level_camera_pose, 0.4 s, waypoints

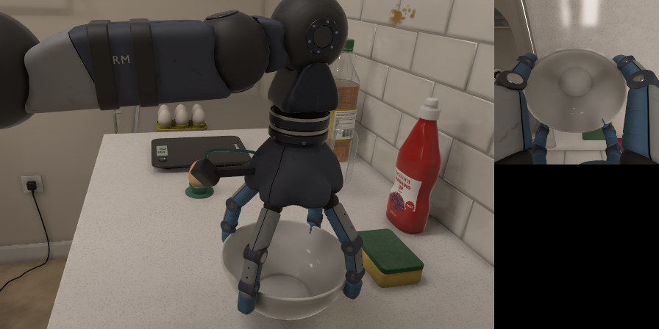R 57 287 382, 0 100 0, 54 0 84, 142, tips 0 -84 147, 79 -1 146, 0 74 147, -79 -2 147. Base. Camera 1281, 2 41 91, 100 -4 0
R514572345500600500554500584142t500500500i500500500m500500500r500500500 B500500500

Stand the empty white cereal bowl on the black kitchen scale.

R514556346500600500554500584127t500506502i481501504m499484502r518501504
